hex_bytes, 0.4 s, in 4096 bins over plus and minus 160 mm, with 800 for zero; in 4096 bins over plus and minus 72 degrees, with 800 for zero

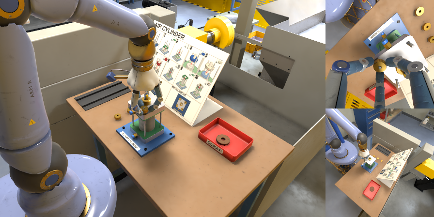R -46 482 586, 0 100 0, 48 -1 88, 26, tips 0 -22 144, 17 12 145, -18 11 146. Base. Camera 646, 2 64 77, 100 -3 0

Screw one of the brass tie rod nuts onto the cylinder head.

8018047F77FE807382D5F8008008008008008008097FC7F2800800800
